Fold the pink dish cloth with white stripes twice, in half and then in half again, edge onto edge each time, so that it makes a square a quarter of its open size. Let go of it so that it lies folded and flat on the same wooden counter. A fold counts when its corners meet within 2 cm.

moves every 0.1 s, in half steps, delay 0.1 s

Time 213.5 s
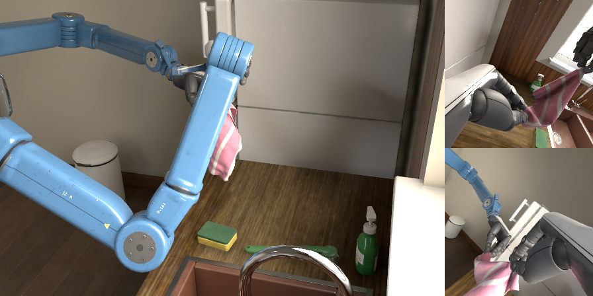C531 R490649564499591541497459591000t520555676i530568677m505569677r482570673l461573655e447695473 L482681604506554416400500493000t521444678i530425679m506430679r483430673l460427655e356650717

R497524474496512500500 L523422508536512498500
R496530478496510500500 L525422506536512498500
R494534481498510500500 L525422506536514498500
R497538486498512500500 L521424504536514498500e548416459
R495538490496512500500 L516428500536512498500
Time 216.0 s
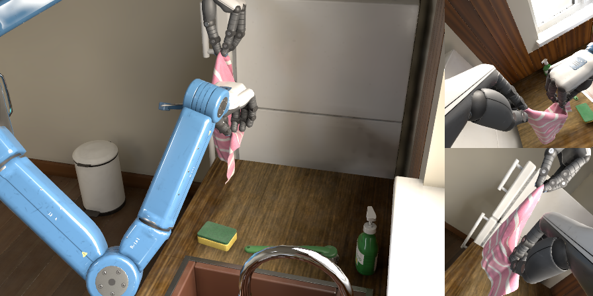C531 R495679570511593536528462589000t520556676i530568677m505569677r482570673l461573655e430713469 L494633603495598483404500530000t521444678i530425679m506430679r483430673l460427655e381598688

hold
hold
hold
hold
hold
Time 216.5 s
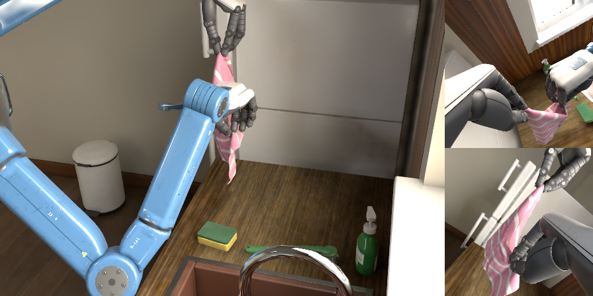C531 R495679570511593536528462588000t520556676i530568677m505569677r482570673l461573655e430713469 L494633603495598483404500530000t521444678i530425679m506430679r483430673l460427655e381598688

hold
hold
hold
R496496500
hold
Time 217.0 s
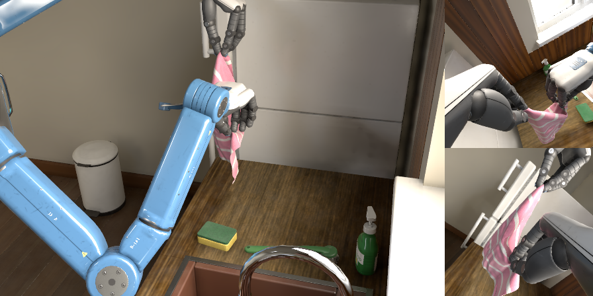C531 R495679570511593536528462589000t520556676i530568677m505569677r482570673l461573655e430713469 L494633603495598483404500530000t521444678i530425679m506430679r483430673l460427655e381598688

hold
hold
hold
hold
hold
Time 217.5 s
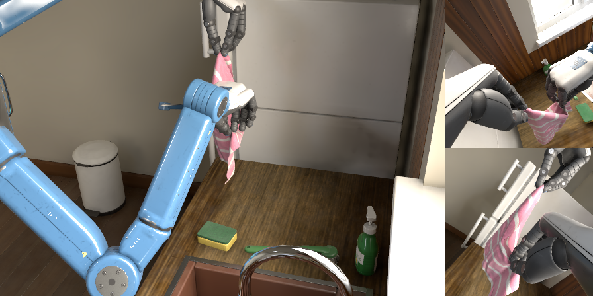C531 R495678570511593536528462588000t520556676i530568677m505569677r482570673l461573655e430713469 L494633603495598483404500530000t521444678i530425679m506430679r483430673l460427655e381598688

hold
hold
hold
hold
hold
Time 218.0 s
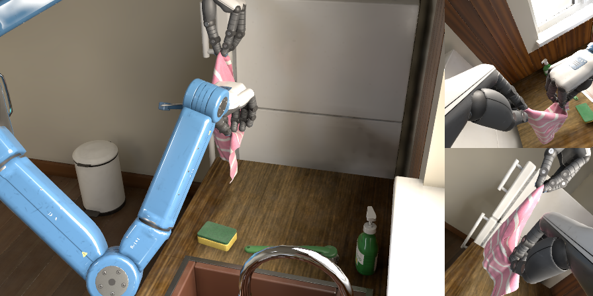C531 R495678570511593536528462588000t520556676i530568677m505569677r482570673l461573655e430713469 L494633603495598483404500530000t521444678i530425679m506430679r483430673l460427655e381598688

hold
hold
hold
hold
hold
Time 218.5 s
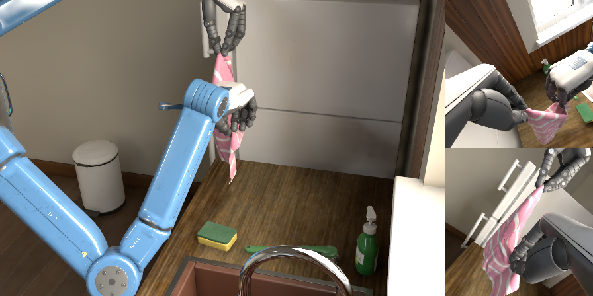C531 R495678570511593536528462588000t520556676i530568677m505569677r482570673l461573655e430713469 L494633603495598483404500530000t521444678i530425679m506430679r483430673l460427655e381598688

hold
hold
hold
hold
hold
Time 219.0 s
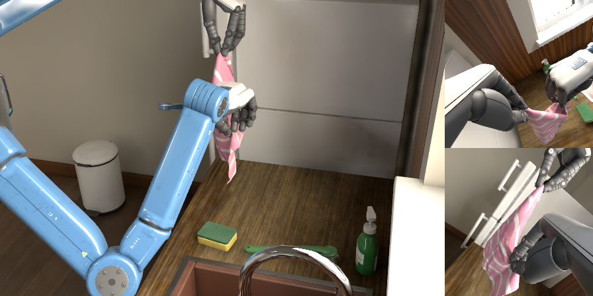C531 R495678570511593536528462588000t520556676i530568677m505569677r482570673l461573655e430713469 L494633603495598483404500530000t521444678i530425679m506430679r483430673l460427655e381598688

hold
hold
hold
hold
hold
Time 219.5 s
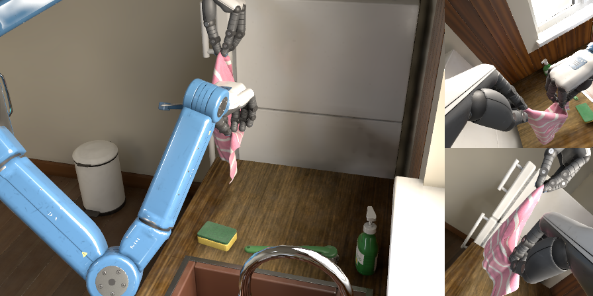C531 R495678570511593536528462588000t520556676i530568677m505569677r482570673l461573655e430713469 L494633603495598483404500530000t521444678i530425679m506430679r483430673l460427655e381598688

hold
hold
hold
hold
hold
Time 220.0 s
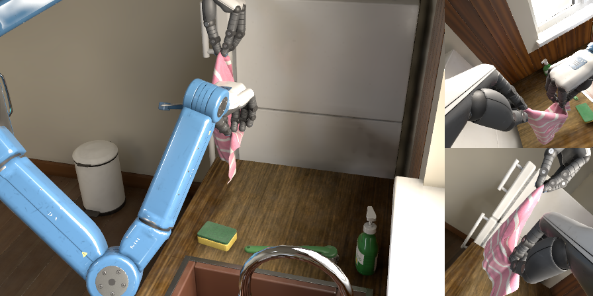C531 R495678570511593536528462588000t520556676i530568677m505569677r482570673l461573655e430713469 L494633603495598483404500530000t521444678i530425679m506430679r483430673l460427655e381598688

hold
hold
hold
hold
hold
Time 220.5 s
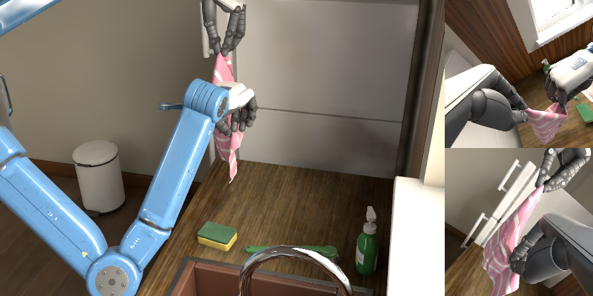C531 R495678570511593536528462588000t520556676i530568677m505569677r482570673l461573655e430713469 L494633603495598483404500530000t521444678i530425679m506430679r483430673l460427655e381598688

hold
hold
hold
hold
hold
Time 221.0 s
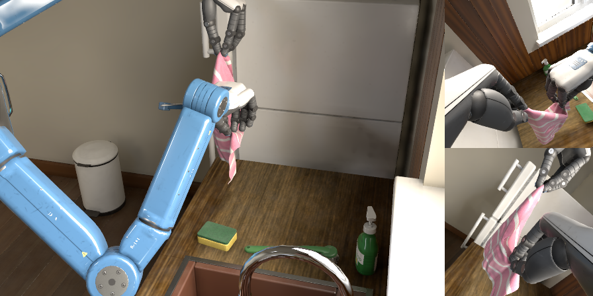C531 R495678570511593536528462588000t520556676i530568677m505569677r482570673l461573655e430713469 L494633603495598483404500530000t521444678i530425679m506430679r483430673l460427655e381598688

hold
hold
hold
hold
hold
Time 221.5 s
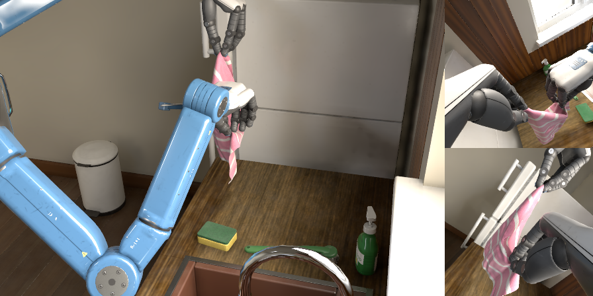C531 R495678570511593536528462588000t520556676i530568677m505569677r482570673l461573655e430713469 L494633603495598483404500530000t521444678i530425679m506430679r483430673l460427655e381598688

hold
hold
hold
hold
hold
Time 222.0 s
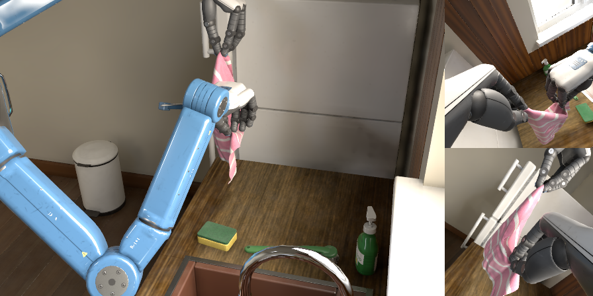C531 R495678570511593536528462588000t520556676i530568677m505569677r482570673l461573655e430713469 L494633603495598483404500530000t521444678i530425679m506430679r483430673l460427655e381598688

Rt502507498i499498499m501501500r500502500l500502500
Rt502499500i500508501m500509501r500510500l499507500
Rt502491501i500515502m500517501r500517501l499517501
Rt502490501i501518502m500516501r501511500l500514500
Ri500514500m500510500r500509500
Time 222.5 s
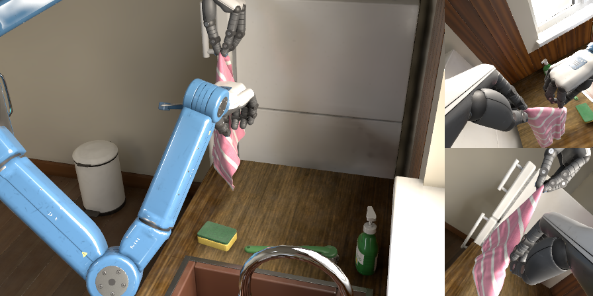C531 R495678570511593536527462589013t521548677i530580679m506585678r482585673l460588656e430713469 L494633603495598483404500530000t521444678i530425679m506430679r483430673l460427655e381598688

Ri500510500l501504499
Ri499503499
Rt500499500
Ri500499499
hold
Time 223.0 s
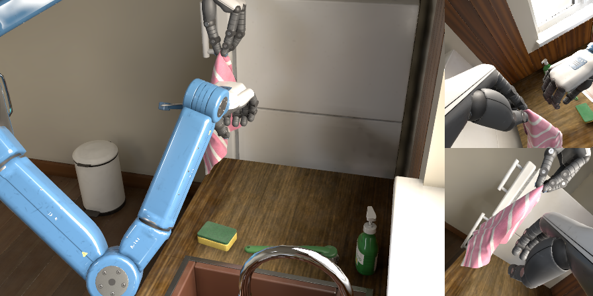C531 R495678570511593536528462588022t521545677i530588678m506588678r482589673l461592655e430713469 L494633603495598483404500530000t521444678i530425679m506430679r483430673l460427655e381598688

R495496494502502502500t500496500i500503500m500503500r500503500l500504500
R493496489505508506500t500493500i500507500m500507500r500507500l500507500
R488494479509514509500t500490500i500510500m500510500r500510500l500509500
R485490471513518513500t500490500i500511500m500511500r500511500l500510500
R482490466516518515500t500493500
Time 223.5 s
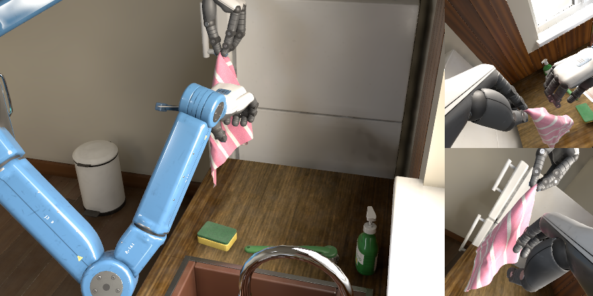C531 R493677566509591541538459583042t521535677i530598678m506599678r482599673l461602655e425717467 L494633603495598483404500530000t521444678i530425679m506430679r483430673l460427655e381598688

R482492466516520515500t500496500
R485494473513518513500
R490494481509512509500
R493496491505506506500
hold
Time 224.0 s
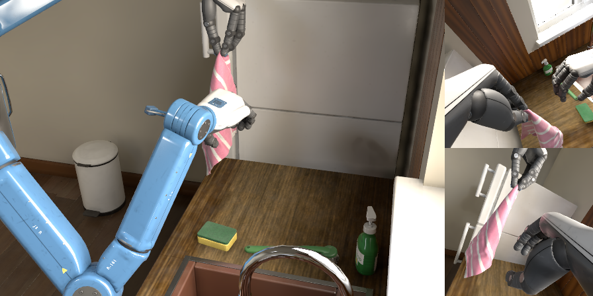C531 R490676560506586551553454571050t521531677i530602678m506602678r482603673l461605655e417722465 L494633603495598483404500530000t521444678i530425679m506430679r483430673l460427655e381598688

R496498500
R496498500498500500500
hold
R496496500
hold
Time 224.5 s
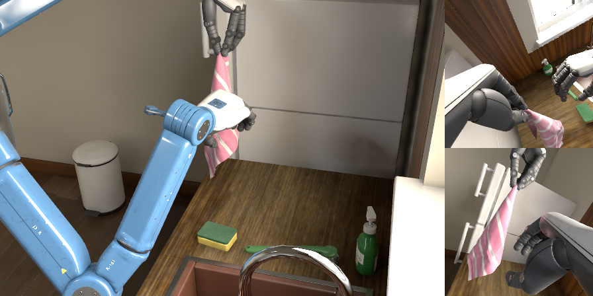C531 R490676560505586550553455572050t521531677i530602678m506602678r482603673l461605655e417722465 L494633603495598483405500530000t521444678i530425679m506430679r483430673l460427655e381598688

hold
R496496502
hold
hold
hold
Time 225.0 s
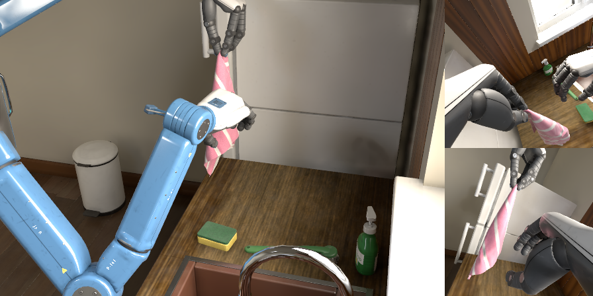C531 R490676560505586550553455572050t521531677i530602678m506602678r482603673l461605655e417722465 L494633603495598483404500530000t521444678i530425679m506430679r483430673l460427655e381598688

hold
hold
hold
hold
hold
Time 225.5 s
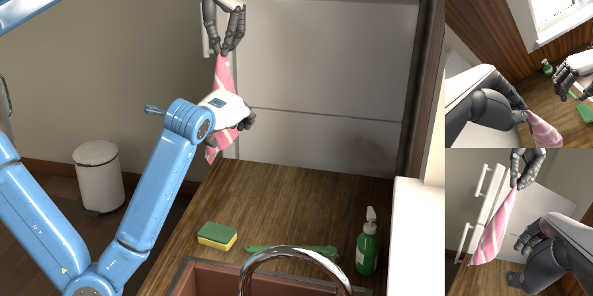C531 R490676560505586550553455572050t521531677i530602678m506602678r482603673l461605655e417722465 L494633603495598483404500530000t521444678i530425679m506430679r483430673l460427655e381598688

hold
hold
hold
hold
hold
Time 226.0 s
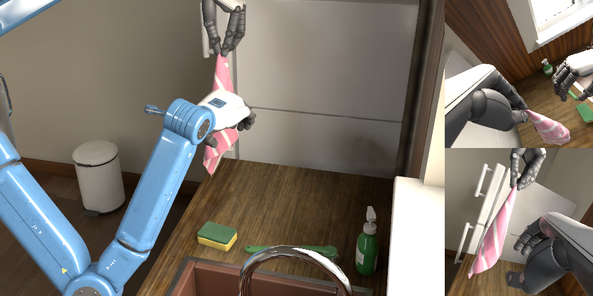C531 R490676560505586550553455572050t521531677i530602678m506602678r482603673l461605655e417722465 L494633603495598483404500530000t521444678i530425679m506430679r483430673l460427655e381598688

hold
hold
hold
hold
hold
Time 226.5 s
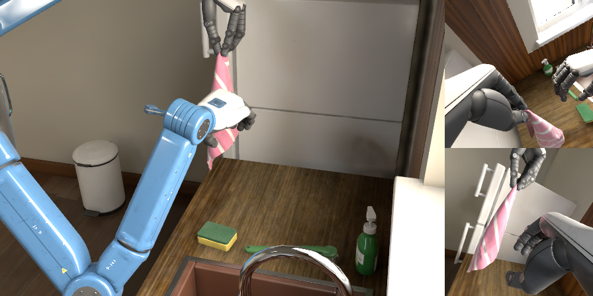C531 R490676560505586550553455572050t521531677i530602678m506602678r482603673l461605655e417722465 L494633603495598483404500530000t521444678i530425679m506430679r483430673l460427655e381598688

hold
hold
hold
hold
hold
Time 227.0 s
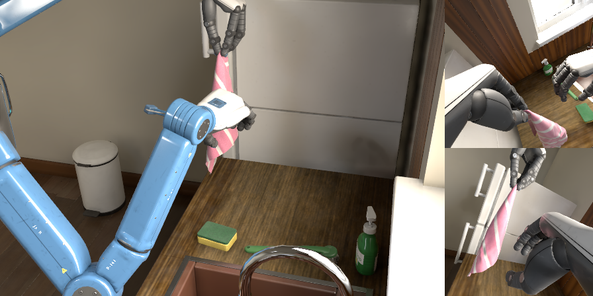C531 R490676560505586550553455572050t521531677i530602678m506602678r482603673l461605655e417722465 L494633603495598483404500530000t521444678i530425679m506430679r483430673l460427655e381598688

hold
hold
hold
hold
hold
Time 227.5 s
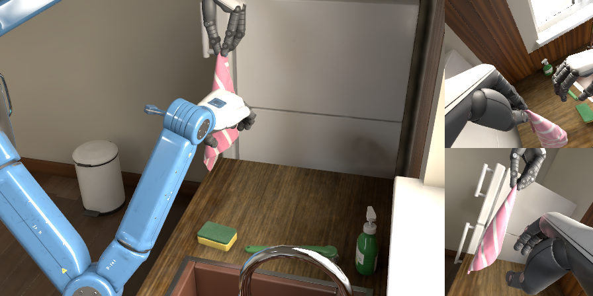C531 R490676560505586550553455572050t521531677i530602678m506602678r482603673l461605655e417722465 L494633603495598483404500530000t521444678i530425679m506430679r483430673l460427655e381598688

hold
hold
hold
hold
hold
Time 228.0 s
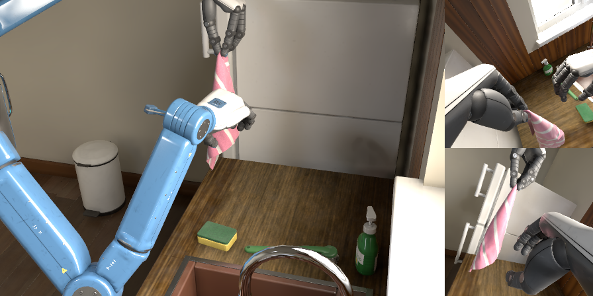C531 R490676560505586550553455572050t521531677i530602678m506602678r482603673l461605655e417722465 L494633603495598483404500530000t521444678i530425679m506430679r483430673l460427655e381598688

hold
hold
hold
hold
hold
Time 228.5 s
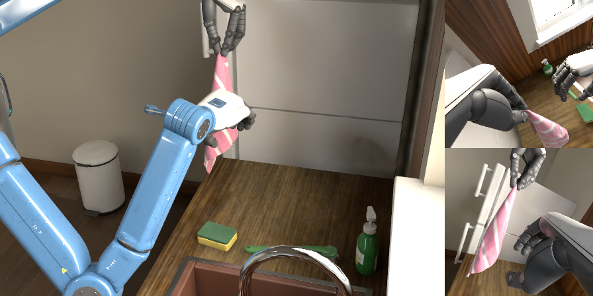C531 R490676560505586550553455572050t521531677i530602678m506602678r482603673l461605655e417722465 L494633603495598483404500530000t521444678i530425679m506430679r483430673l460427655e381598688

hold
hold
hold
hold
hold
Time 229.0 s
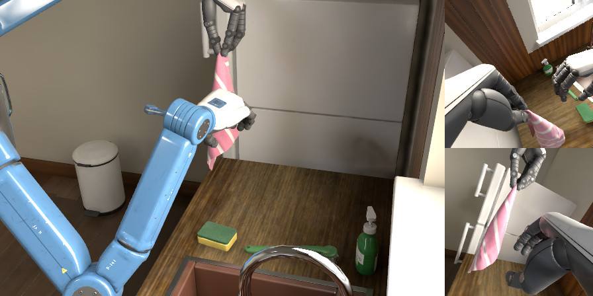C531 R490676560505586550553455572050t521531677i530602678m506602678r482603673l461605655e417722465 L494633603495598483404500530000t521444678i530425679m506430679r483430673l460427655e381598688

hold
hold
hold
hold
hold
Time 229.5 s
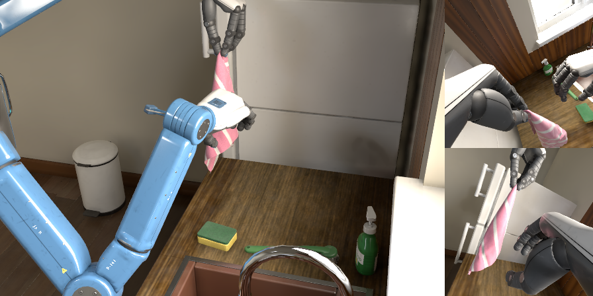C531 R490676560505586550553455572050t521531677i530602678m506602678r482603673l461605655e417722465 L494633603495598483404500530000t521444678i530425679m506430679r483430673l460427655e381598688

hold
hold
hold
hold
hold
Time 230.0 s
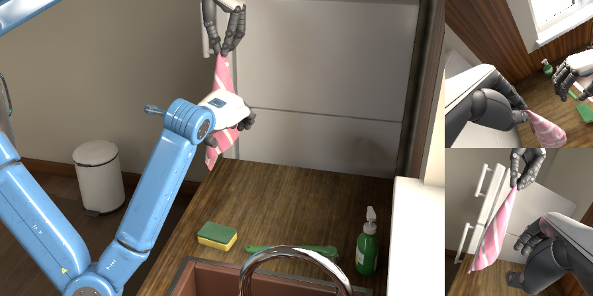C531 R490676560505586550553455572050t521531677i530602678m506602678r482603673l461605655e417722465 L494633603495598483404500530000t521444678i530425679m506430679r483430673l460427655e381598688

hold
hold
hold
hold
hold
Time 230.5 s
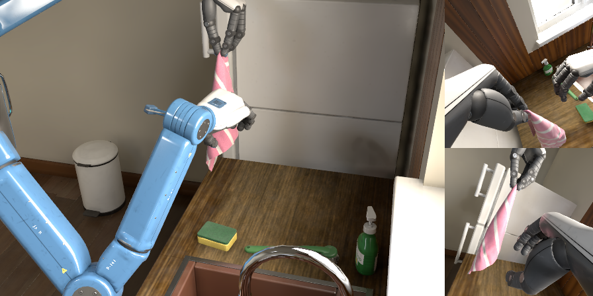C531 R490676560505586550553455572050t521531677i530602678m506602678r482603673l461605655e417722465 L494633603495598483404500530000t521444678i530425679m506430679r483430673l460427655e381598688

hold
hold
hold
hold
hold
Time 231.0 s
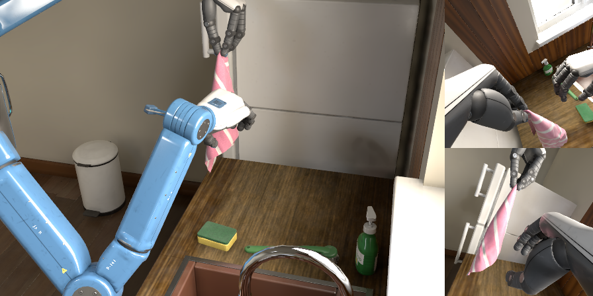C531 R490676560505586550553455572050t521531677i530602678m506602678r482603673l461605655e417722465 L494633603495598483404500530000t521444678i530425679m506430679r483430673l460427655e381598688

hold
hold
hold
hold
hold
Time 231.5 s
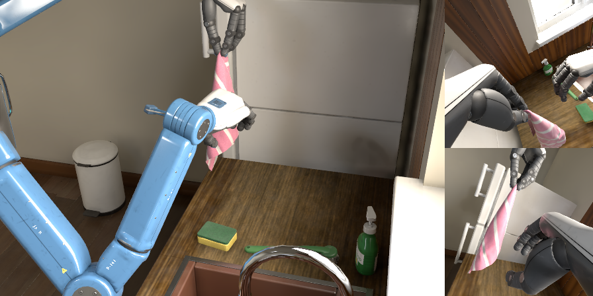C531 R490676560505586550553455572050t521531677i530602678m506602678r482603673l461605655e417722465 L494633603495598483404500530000t521444678i530425679m506430679r483430673l460427655e381598688

hold
hold
hold
hold
hold
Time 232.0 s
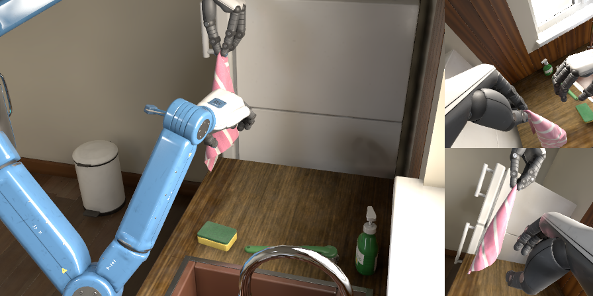C531 R490676560505586550553455572050t521531677i530602678m506602678r482603673l461605655e417722465 L494633603495598483404500530000t521444678i530425679m506430679r483430673l460427655e381598688

hold
hold
hold
hold
hold
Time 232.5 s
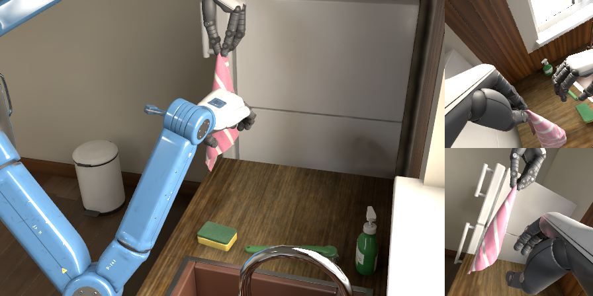C531 R490676560505586550553455572050t521531677i530602678m506602678r482603673l461605655e417722465 L494633603495598483404500530000t521444678i530425679m506430679r483430673l460427655e381598688

hold
hold
hold
hold
hold
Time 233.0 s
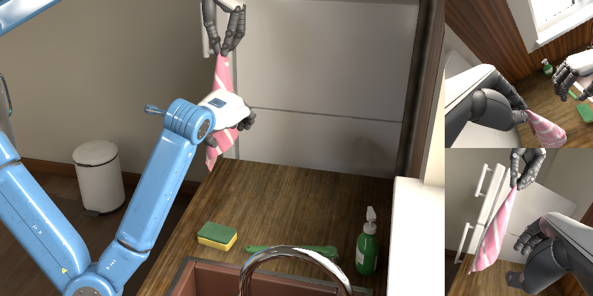C531 R490676560505586550553455572050t521531677i530602678m506602678r482603673l461605655e417722465 L494633603495598483404500530000t521444678i530425679m506430679r483430673l460427655e381598688

hold
hold
hold
hold
hold
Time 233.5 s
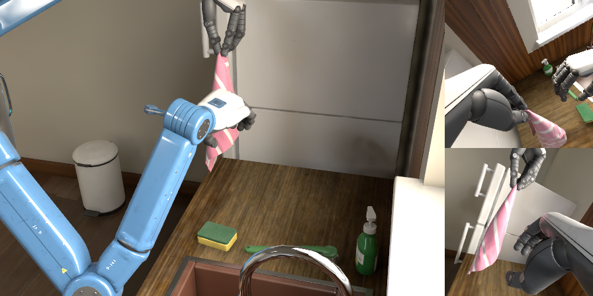C531 R490676560505586550553455572050t521531677i530602678m506602678r482603673l461605655e417722465 L494633603495598483404500530000t521444678i530425679m506430679r483430673l460427655e381598688

hold
hold
hold
hold
hold
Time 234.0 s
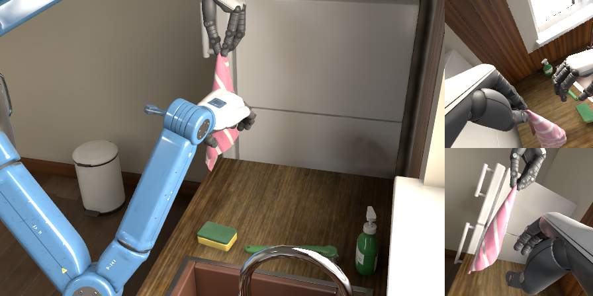C531 R490676560505586550553455572050t521531677i530602678m506602678r482603673l461605655e417722465 L494633603495598483404500530000t521444678i530425679m506430679r483430673l460427655e381598688

hold
hold
hold
hold
hold
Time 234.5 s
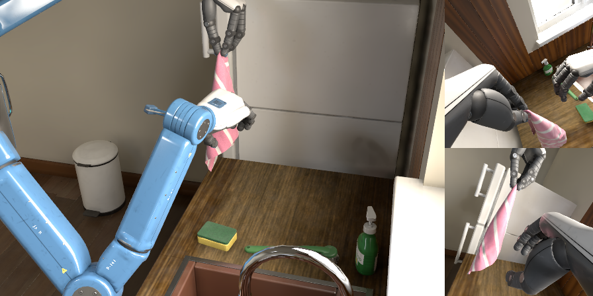C531 R490676560505586550553455572050t521531677i530602678m506602678r482603673l461605655e417722465 L494633603495598483404500530000t521444678i530425679m506430679r483430673l460427655e381598688

hold
hold
hold
hold
hold
